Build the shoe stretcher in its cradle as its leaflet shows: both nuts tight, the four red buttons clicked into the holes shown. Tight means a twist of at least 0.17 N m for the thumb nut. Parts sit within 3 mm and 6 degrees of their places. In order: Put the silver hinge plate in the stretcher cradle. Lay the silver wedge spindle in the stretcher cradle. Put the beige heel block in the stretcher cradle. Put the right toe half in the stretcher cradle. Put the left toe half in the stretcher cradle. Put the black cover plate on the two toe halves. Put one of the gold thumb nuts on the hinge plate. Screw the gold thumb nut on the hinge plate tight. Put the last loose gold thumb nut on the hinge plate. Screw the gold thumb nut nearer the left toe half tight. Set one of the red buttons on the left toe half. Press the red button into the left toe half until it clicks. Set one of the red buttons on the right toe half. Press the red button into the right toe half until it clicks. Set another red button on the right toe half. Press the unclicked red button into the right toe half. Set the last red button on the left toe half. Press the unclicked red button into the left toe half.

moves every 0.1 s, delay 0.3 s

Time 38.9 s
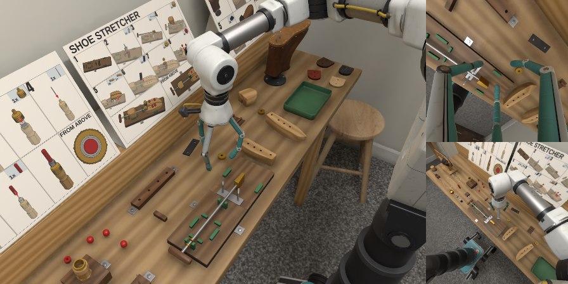C544 R504683431500600500547500588074t500456700i538521699m462522699e573591485

R526498575500559500500
R526499575500558500500
R526498574501558499500
R526497573501558499500
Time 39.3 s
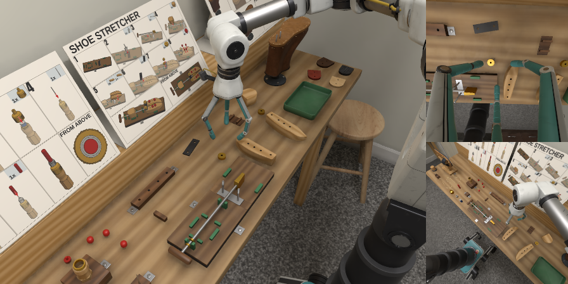C544 R513681457500600500592500539074t500456700i538521699m462522699e592589493

R525497572501559500500
R525497572501559500500
R526497572501559500500e524495502
R526497571500558500500e520496501
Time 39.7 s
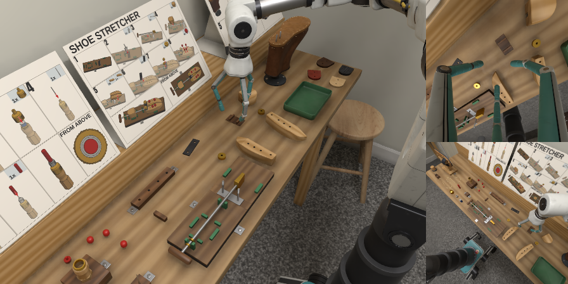C544 R521681482500600500596500473074t500456700i538521699m462522699e606588496

R524503566501557500500e511497501
R520511556501554500500e506505499
R513521535501541500500e498509499
R506525516501526500500
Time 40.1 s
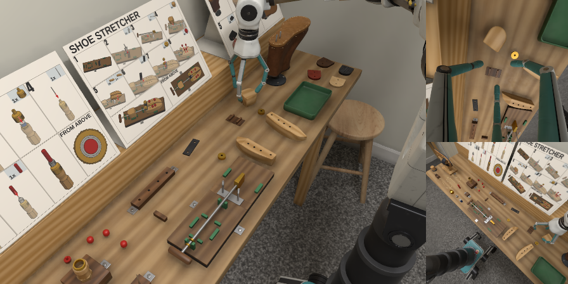C544 R529681507500600500558500418074t500456700i538521699m462522699e615587497

R502519503501512500500
hold
hold
R500499498
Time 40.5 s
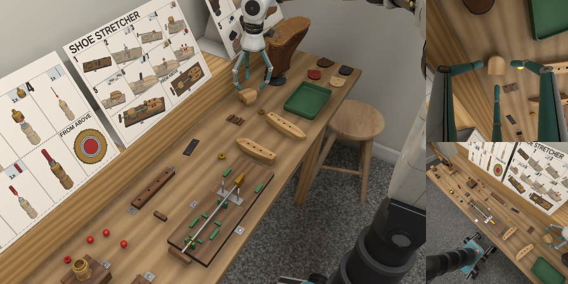C544 R534685522500600499512499401074t500456700i538521699m462522699e616588497

hold
hold
hold
hold
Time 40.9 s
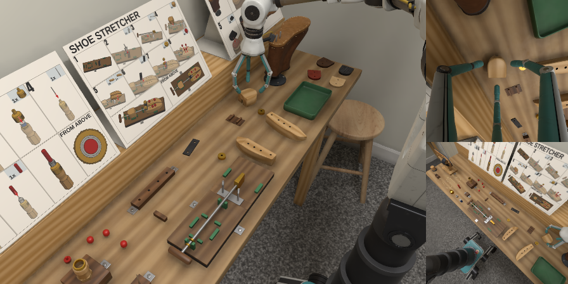C544 R534689522500600500505500400074t500456700i538521699m462522699e615589496

R500497498
hold
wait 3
R501506499
R501514499
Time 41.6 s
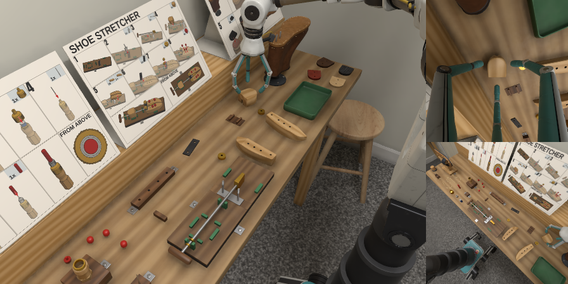C544 R534689522500600500505500400074t500456700i538521699m462522699e615589496

R501520499
R500520499
R500514498
hold
hold
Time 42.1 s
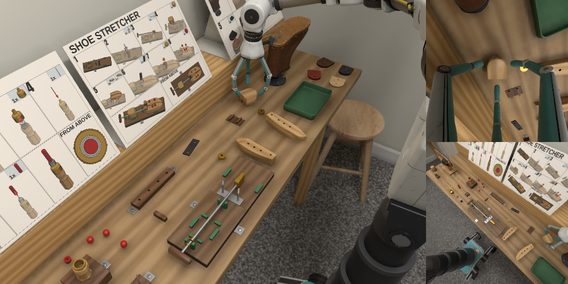C544 R534693522500600500505500400074t500456700i538521699m462522699e614591496

hold
R501498499
hold
hold
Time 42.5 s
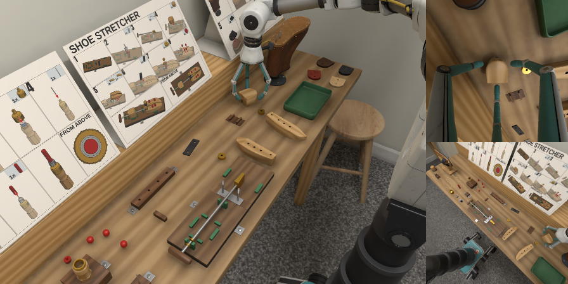C544 R534697522500600500505500400074t500456700i538521699m462522699e613592496

Rt500503500i498499500m502499500
Rt500505500i496498500m504497500
Rt500505500i496498500
Rt500505500i496498500m504497500
Rt500505500i496498500m504498500
Rt500505500i496498500m504498500
Rt500505500i496498500m505498500
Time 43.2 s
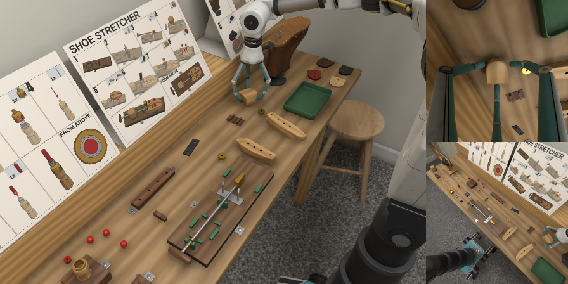C544 R534697522500600500505500400067t500461700i534520699m465520699e614592496

Rt500505500i496497500m504498500
Rt500501500i496497500m504498500
Rt500504499i495497499m505497499
Rt500511497i487492496m513492496
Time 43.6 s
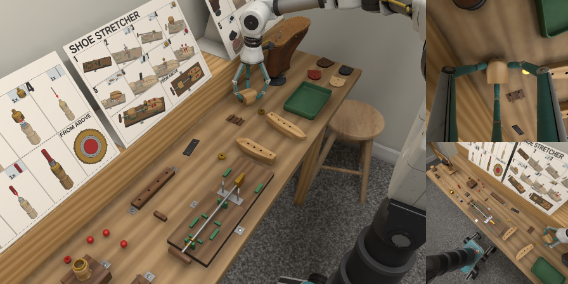C544 R534697522500600500505500400056t500467700i530518700m470517700e614592496

Rt500518495i479488494m521488494
Ri478487494m521488494
hold
Rm521487494
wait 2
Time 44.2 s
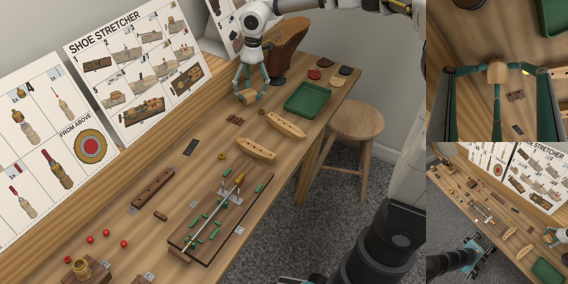C544 R534697522500600500505500400052t500469699i529517699m472517699e614592496

R500488498500497500500
R499476497500492500500
R497460491500478500500
R495452481500465500500
R490459460500455500500
R486474441500451500500
R482488427500450499500
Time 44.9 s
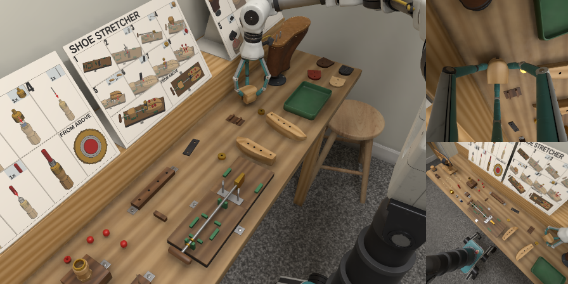C544 R534691521500600500514500401052t500469699i529517699m472517699e615590496

R479494424500450499500e484498500
R478496422500450499500
R478497422499451500500
R478496422499451500500
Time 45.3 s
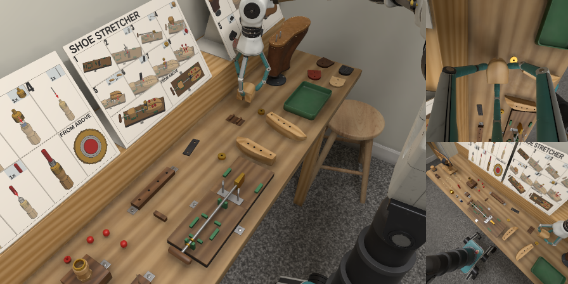C544 R530681506500600501563501422052t500469699i528517699m472517699e616587497

R478496423499451500500
R477496423499451500500
R477496422499451500500i479486494m521488494
R478495421500451500500e453503488
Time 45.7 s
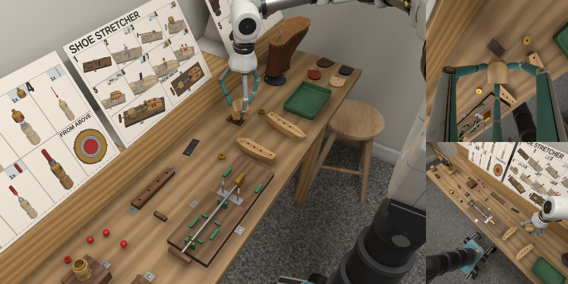C544 R523680483500600501593500463052t500469699i528517699m472517699e607587496

R479495421500451500500e450502485
R480494421500451500500e447501481
R480494422500451500500e445502477
R480495422500451500500
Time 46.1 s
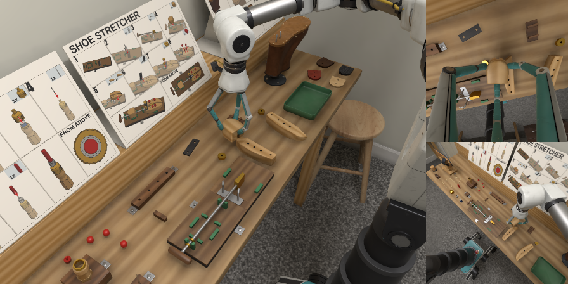C544 R515679454500600500597500526052t500469699i529517699m472517699e593589493

R481497421500451500500
R480497421499451500500
R479497422499451500500
R479497423499451500500
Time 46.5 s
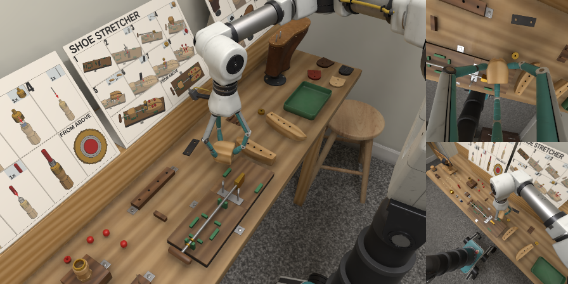C544 R508678428500600501567499574052t500469699i529517699m472517699e573589485

R479498425500451500500
R482505432500451501500
R485513443500453501500
R491522463500464501500
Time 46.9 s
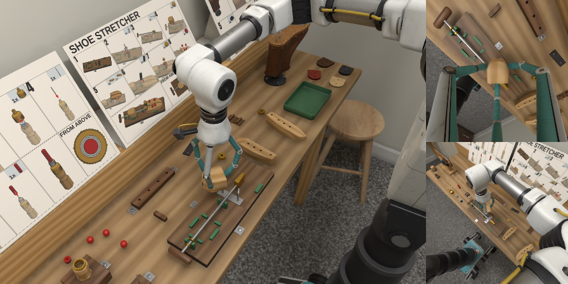C544 R501677402500600500516500599052t500469699i529517699m472517699e554591472

R495524481499478500500
R498519494499490500500
hold
R500502499500499501500
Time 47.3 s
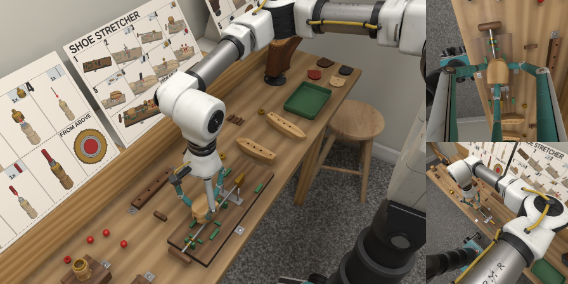C544 R496681382500600501464499593052t500469699i529517699m472517699e541592457

hold
hold
Rt500515497i479485493m521487494
R501501498
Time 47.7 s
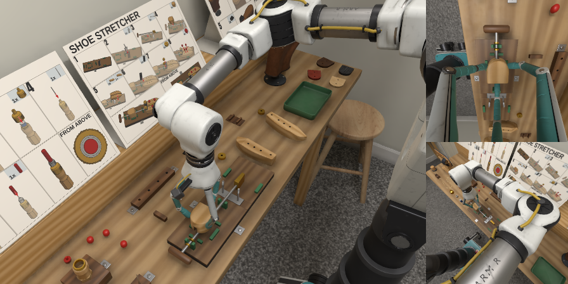C544 R495686381500600500455500590052t500469699i529517699m472517699e541595455

R502505498501501500500
R502509498
R502510498
R502508498
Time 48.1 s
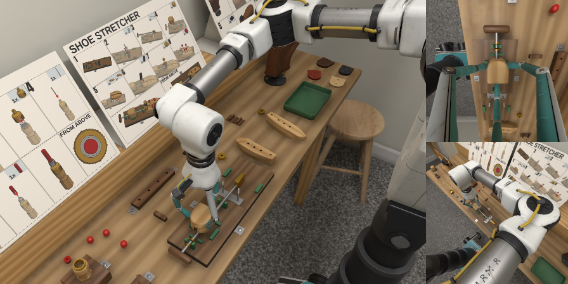C544 R495686381500600500456500590052t500469699i529517699m472516699e541595455

hold
hold
hold
R500499499
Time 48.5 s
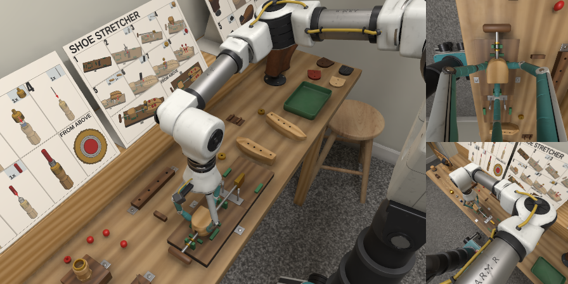C544 R496689381500600501456499590052t500469699i529517699m472516699e541597454

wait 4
R501500499
hold
hold
R501501499m520487494
R501504499
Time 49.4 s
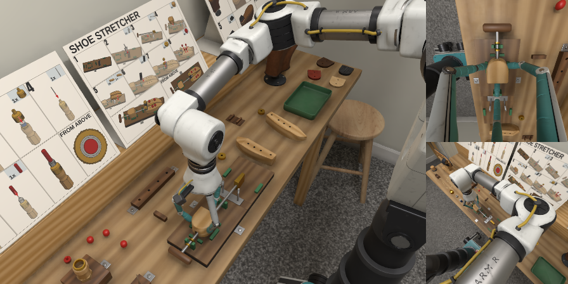C544 R496690381500600501456499590052t500469699i529517699m472516699e541597454

R501506499
R500507499
R500505499
hold
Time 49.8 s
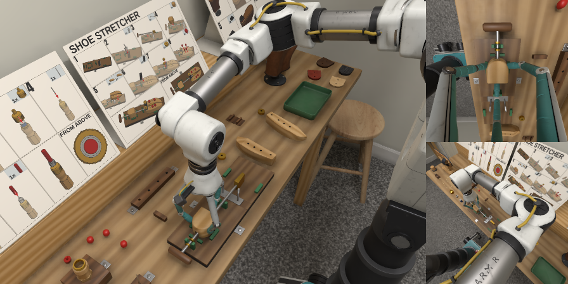C544 R496691381500600501456499590052t500468699i529517699m472516699e541597454

hold
hold
Rt500508498i489493497m510493497
Rt500500501i500500501m500500501
Rt500499500i501500500m499500500
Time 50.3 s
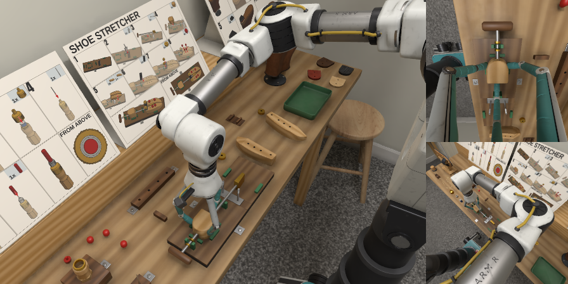C544 R496693381500600501456499590053t500468699i529517699m472516699e541599454

Rt500499500i501501500m499501500
Rt500498499i501501499m499501499
Rt500498500i502501500m498501500
Rt500493500i506503500m494503500
Ri505502500
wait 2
R501496499
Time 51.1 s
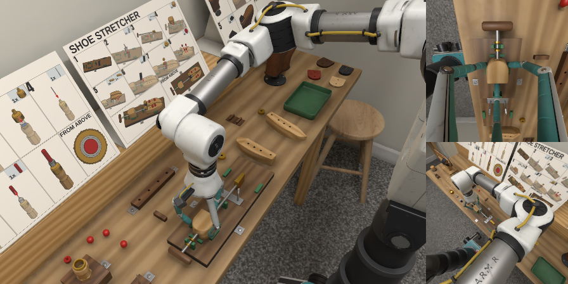C544 R496693381500600501456499590065t500462699i534520699m467519699e541599454

R501490499
R501485499
R500482499
R501484498
hold
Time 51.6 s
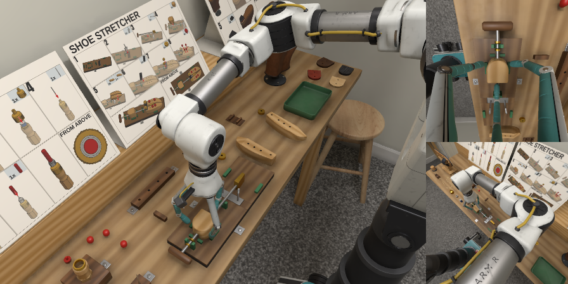C544 R496692381500600501456499590069t500459699i536520699m465520699e541598454

hold
hold
R500499499
hold
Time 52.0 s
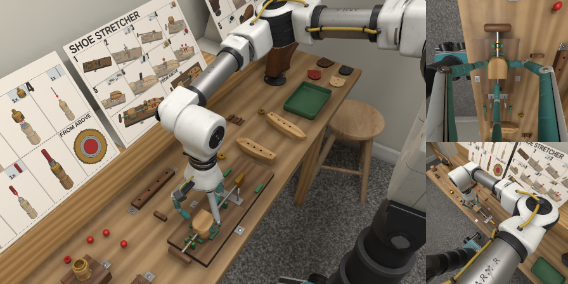C544 R496687381500600501456499590069t500459699i536520699m465520699e541595455

R500498499500501501500
R500490499500506501500
R501481501500513500500
R506476509500527500500
R512478519500541500500
R520487531500552500500
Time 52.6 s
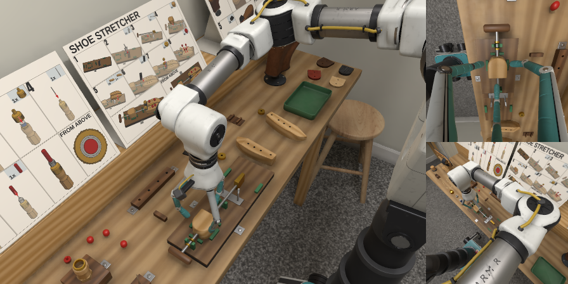C544 R496685381499600501459499591069t500459699i536520699m465520699e541595455

R524495540500557500500
R527501546500559500500
R526503548500559500500
R525504550500559500500e545503537
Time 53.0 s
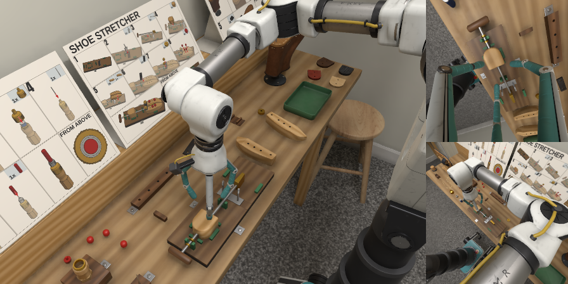C544 R499679386499600501496499600069t500459699i536520699m465520699e545593461

R525504550500559500500
R525505549500559500500
R526505549500559500500
R526505548500559500500
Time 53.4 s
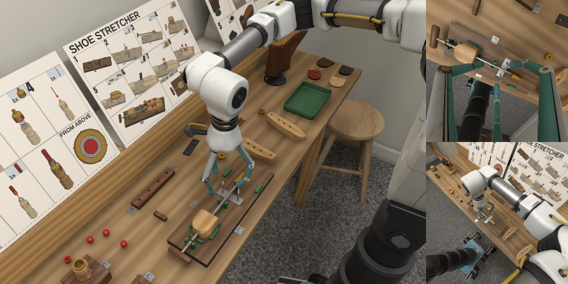C544 R509680405499600500567500575069t500459699i536520699m465520699e559595474

R528504548500559500500
R528503547500559500500
R528503547500559500500e553498518
R527503547500559499500e552496516
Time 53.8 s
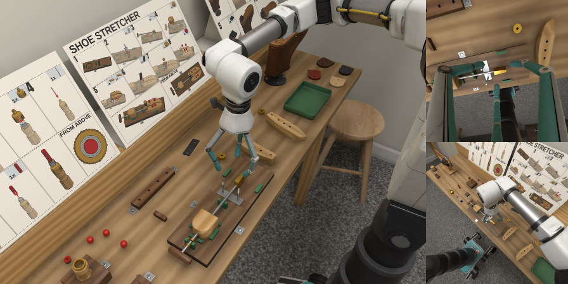C544 R517682422499600500599501516069t500459699i536520699m465520699e575596485

R526503548500559499500e552494514
R526503549500559500500
R526503549500559500500
R528504549500558500500
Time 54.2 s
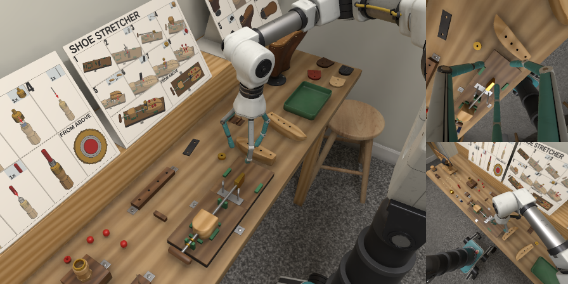C544 R526684438500600500586500450069t500459699i536520699m465520699e593596492

R528504549500558500500
R528505548500558500500
R528505548501559500500
R528505547500559499500
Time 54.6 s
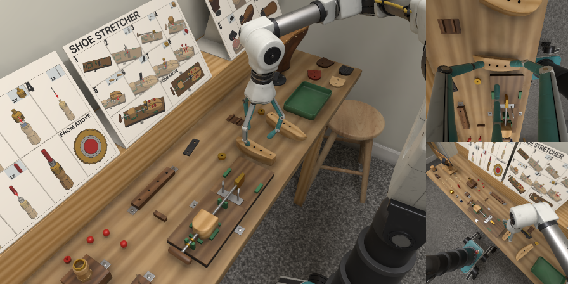C544 R535685455500600500535500406069t500459699i536520699m465520699e610594495

R528503548500559500500e538488498
R528503547500558500500e535486498
R526503546501555500500
R520507535501543500500
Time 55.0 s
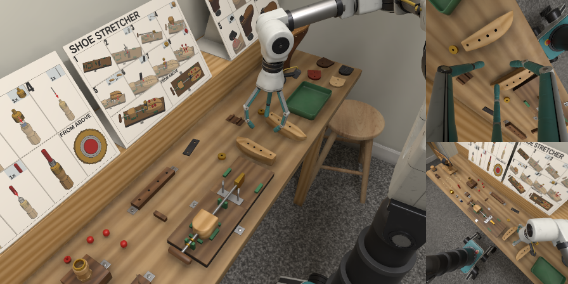C544 R544687472500600500469500405069t500459699i536520699m465520699e625592496

R512511523500529500500
R506509510
R502505503
hold
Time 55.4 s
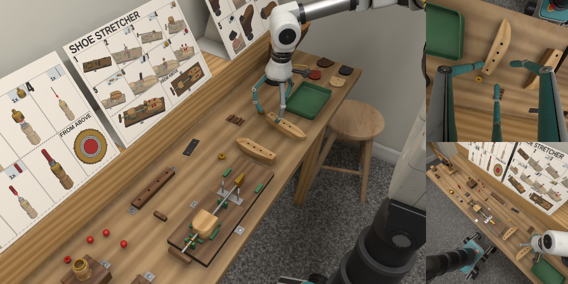C544 R552689486500600500421500439069t500459699i536520699m465520699e635588495

hold
hold
R501506498
R503514497
R503519497
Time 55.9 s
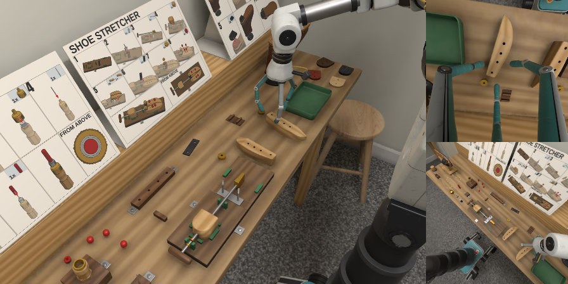C544 R552691488500600500416500445069t500459699i536520699m465520699e636589495

R501519498
R500513498
hold
hold
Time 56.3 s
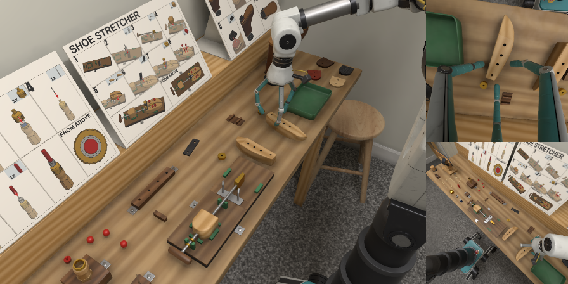C544 R553695488500600500416500445069t500459699i536520699m465520699e636590495

hold
hold
Rt500514501i491495500m508495500
hold
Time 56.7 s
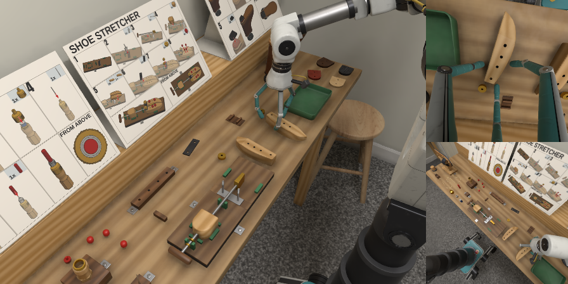C544 R553699488500600500416500445069t500459699i536520699m465520699e635591495

Rt500514500m507496500
Rt500513499
Rt500516498m504498500
Rt500517498i498498501m505496500
Rt500518496i497495500m506492499
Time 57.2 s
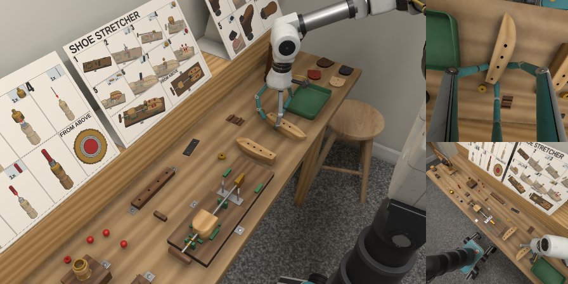C544 R553699488500600500416500445050t500472700i528516699m471517699e635591495

Rt500519495i495491500m506487499
Rt500520493i494487498m506483497
Rt500519493i493483497m506479496
hold
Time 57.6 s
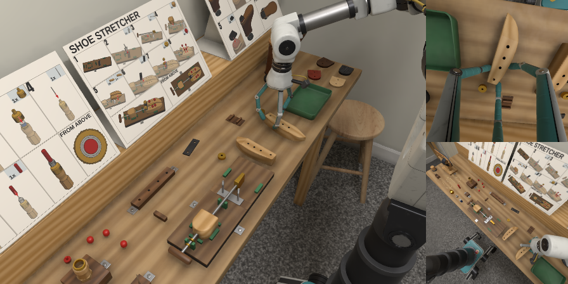C544 R553699488500600500416500445048t500478701i528520700m473521700e635591495

hold
Rt500505498i500497499m502499499
Rt500509498i500495499m503499499
R501492499501499500500t500513497i501493499m504498499
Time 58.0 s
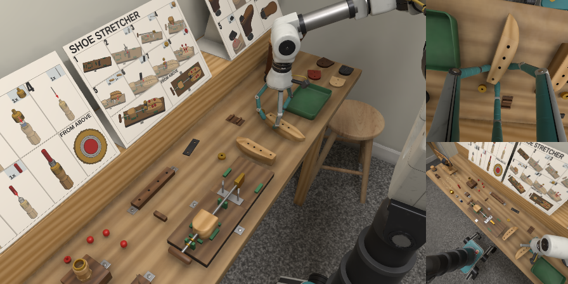C544 R553699488500600500416500445046t500476700i527518700m472517700e635591495

R501481498501495500500t500517496i499490498m505494498
R497471487500485500500t500519495i498487498m504490498
R491466468500471500500t500521494i495485497m503485498
R484470446500460499500
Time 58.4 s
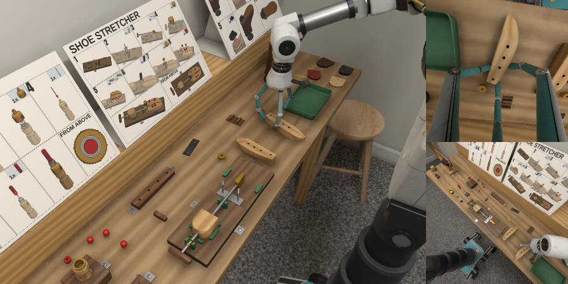C544 R553699488500600500416500445048t500476700i528519700m472519700e635591495

R479476430500453499500
R476481422500452499500e460510503
R475484419500451499500t500505499i496496500m499493501e453510503
R476485420500451500500t500507498i494494500m498490501
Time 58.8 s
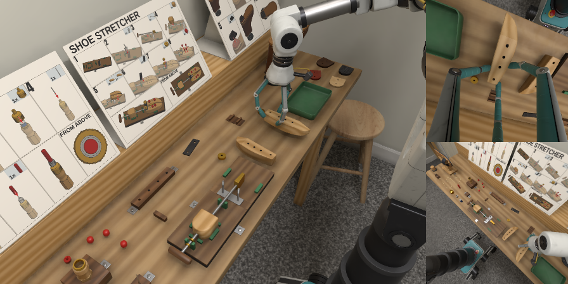C544 R551689480499600500434500425047t500478700i529518699m474519699e634589495

R477486421500451499500t500510497i493492500m498487500
R477486422499452499500t500514496i493489499m500487499
R477486422499452499500t500519494i495487498m503488498
R477485422499452500500t500523493i497484497m507490497e430508484
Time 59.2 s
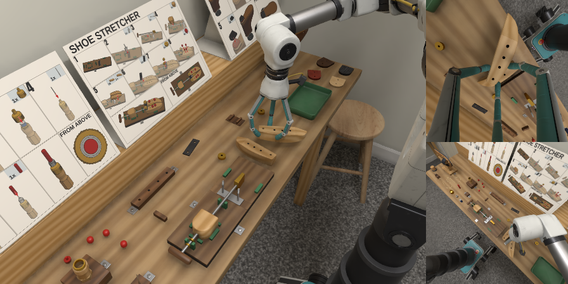C544 R543684454500600500484500401048t500476701i527519700m472517700e619593496

R478485422500453500500e427505480
R482490433500459500500
R486499450500470500500
R492504470500482500500t500508499i501496498m502500499
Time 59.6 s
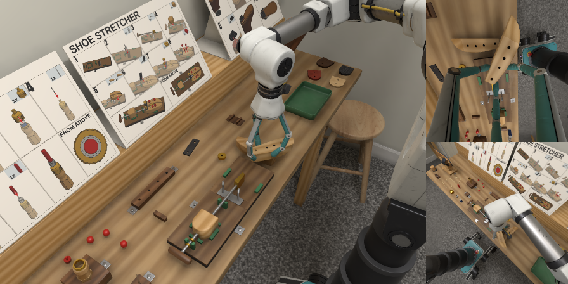C544 R536679428500600500540500408047t500475700i525518701m470514700e596598492

R497504485t500512498i501495497m503500499
Rt500516497i501492496m504499499
Rt500518495i498489497m503494499
R500499499t500519494i496486498m502488499
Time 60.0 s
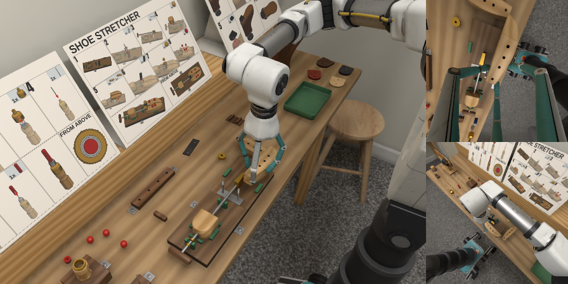C544 R530678410501600501572500431047t500476700i527518700m472517700e577600484

Rt500520493i493484499m500482499
R499499499
R494500498501501501500
R488501497502502501500t500505499i497496501m500495500
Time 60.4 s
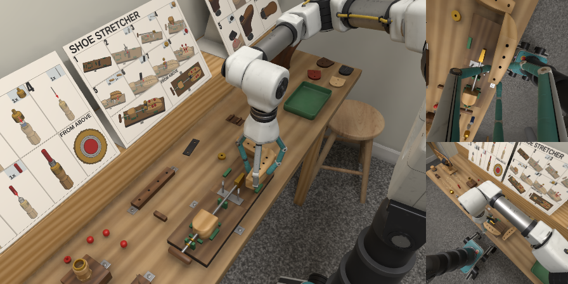C544 R530679409500600500574500432047t500479700i530518698m475521699e576600484

R483502495503503501500t500508497i496494500m500493499
R481503495503503501500t500511497i495492500m501491499
R484504495502502502500t500515495i494489498m501490498
R488505496502501502500t500520494i495487497m503489498
